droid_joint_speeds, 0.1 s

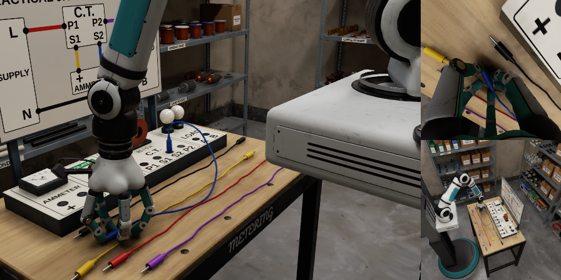R joints -31 44 114 11 19 116, 453 257 817, 0 7 -100, -9 -99 -7, 38, tips 0 -34 146, 11 -4 147, 9 12 147, -18 26 146, -24 -8 147. Torso joints 739. Base. Camera -137 677 1267, 61 -71 -36, -76 -65 -1

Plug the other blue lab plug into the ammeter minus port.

[0.00, -0.11, 0.04, -0.03, 0.06, 0.03, 0.76, 0.000, 0.000, 0.000, -0.023, 0.004, 0.013, 0.000, 0.000, 0.000, 0.000, 0.000, 0.000, 0.000, 0.000, 0.000, 0.001, 0.000, 0.000, 0.00]
